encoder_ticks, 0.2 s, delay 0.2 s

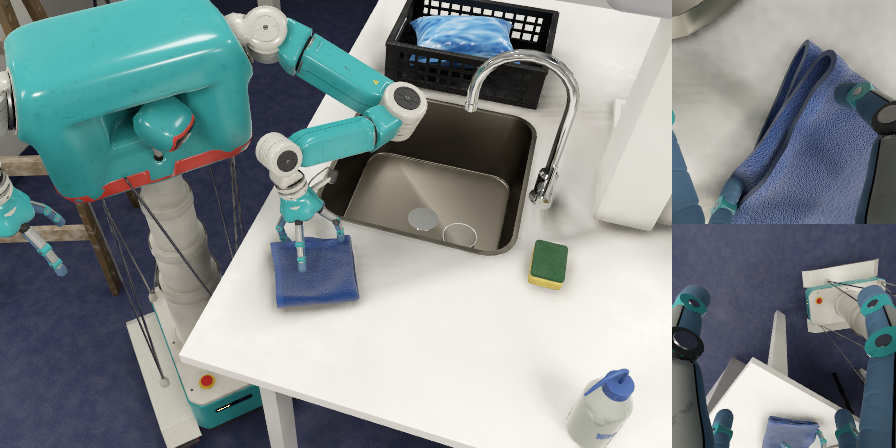R joints 87 73 -53 117 112 -105 -58, 369 -261 1163, -1 0 -100, -59 81 0, 126, tips 0 -73 123, 72 0 123, 0 72 123, -72 0 123. L joints 52 51 -59 133 -125 108 137, 362 227 932, 25 19 -95, 54 78 30, 99, tips 0 55 123, 96 0 108, 0 -58 122, -96 0 108. Torso joints 482. Camera 1139 -107 1923, -60 29 -75, 45 90 0
3039,2873,1440,3380,3327,855,1392,126,0,-73,123,72,0,123,0,72,123,-72,0,123,2645,2626,1378,3562,630,3278,3610,99,0,55,123,96,0,108,0,-58,122,-96,0,108,482

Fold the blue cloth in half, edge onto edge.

3039,2873,1440,3380,3327,855,1392,126,0,-73,123,72,0,123,0,72,123,-72,0,123,2636,2626,1382,3556,641,3249,3576,88,0,53,123,96,0,109,0,-43,123,-96,0,109,482
